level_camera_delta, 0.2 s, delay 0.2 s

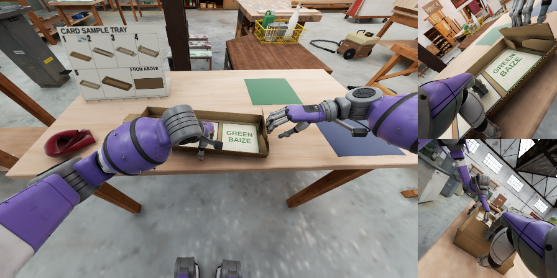R 233 367 319, -44 89 5, -89 -45 11, 37, tips 15 20 124, 21 73 125, 4 71 124, -13 74 122. L -12 413 292, -2 100 -4, -31 -4 -95, 80, tips 15 1 124, 21 -94 125, 4 -94 125, -13 -95 122. Base. Camera 1272, 0 78 62, 100 0 0

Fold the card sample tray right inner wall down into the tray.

R481502503501500512490t500509499i500494500m500497501r500497500 L500508498497500501501t500500500i500499500m501497501r500500500 B500500500
